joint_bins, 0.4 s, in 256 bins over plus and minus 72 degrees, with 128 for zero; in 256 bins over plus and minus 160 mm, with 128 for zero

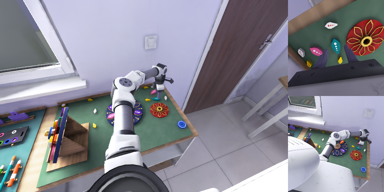R joints 3 92 109 56 77 75 -137, 818 -329 822, 0 -1 -100, -98 17 0, 52. Torso joints 644. Base. Camera 247 -25 1438, 67 -22 -71, -31 -95 0

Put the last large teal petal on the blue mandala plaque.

128 127 128 128 128 127 127 120 128 128 128 128
